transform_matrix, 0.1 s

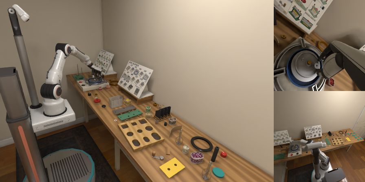R 602 472 94, -1 -2 -100, 100 -1 -1, 19, tips 7 37 176, 21 92 178, 9 62 106, -14 58 94, -30 55 85. Base. Camera -32 -1216 748, 54 74 -41, 82 -57 5
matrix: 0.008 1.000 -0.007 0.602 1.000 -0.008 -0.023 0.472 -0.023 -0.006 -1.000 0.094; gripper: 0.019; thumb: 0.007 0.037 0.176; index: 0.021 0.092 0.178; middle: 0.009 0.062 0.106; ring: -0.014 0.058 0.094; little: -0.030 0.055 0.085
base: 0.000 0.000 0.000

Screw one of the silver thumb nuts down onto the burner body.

matrix: 0.012 1.000 0.000 0.605 1.000 -0.012 -0.004 0.493 -0.004 0.000 -1.000 0.099; gripper: 0.006; thumb: 0.029 0.049 0.175; index: 0.021 0.090 0.177; middle: 0.008 0.062 0.105
base: 0.000 0.000 0.001
